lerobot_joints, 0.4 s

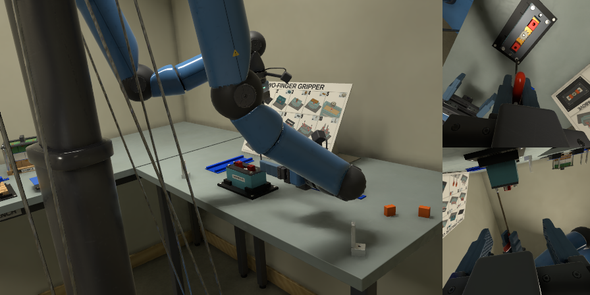R joints 31 0 53 79 -105 51, 355 -135 921, 22 98 0, -98 22 0, 80. L joints -37 10 98 0 -108 144, 411 -35 998, 0 -1 -100, 96 29 0, 16. Torso joints 843. Base. Camera -410 -699 1238, 68 68 -27, 68 -72 -10
{"right_j1.pos": 31.2, "right_j2.pos": -0.3, "right_j3.pos": 52.6, "right_j4.pos": 78.6, "right_j5.pos": -104.5, "right_j6.pos": 51.0, "right_grip.pos": 85, "left_j1.pos": -37.0, "left_j2.pos": 10.4, "left_j3.pos": 97.8, "left_j4.pos": 0.3, "left_j5.pos": -108.1, "left_j6.pos": 143.9, "left_grip.pos": 17, "t1.pos": 843.1, "forward.pos": 0.0, "left.pos": 0.0, "turn_left.pos": 0.0}

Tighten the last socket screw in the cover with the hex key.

{"right_j1.pos": 31.2, "right_j2.pos": -0.3, "right_j3.pos": 52.6, "right_j4.pos": 78.6, "right_j5.pos": -104.5, "right_j6.pos": 51.0, "right_grip.pos": 85, "left_j1.pos": -37.0, "left_j2.pos": 10.3, "left_j3.pos": 97.4, "left_j4.pos": 0.3, "left_j5.pos": -107.7, "left_j6.pos": 144.4, "left_grip.pos": 9, "t1.pos": 843.1, "forward.pos": 0.0, "left.pos": 0.0, "turn_left.pos": 0.0}
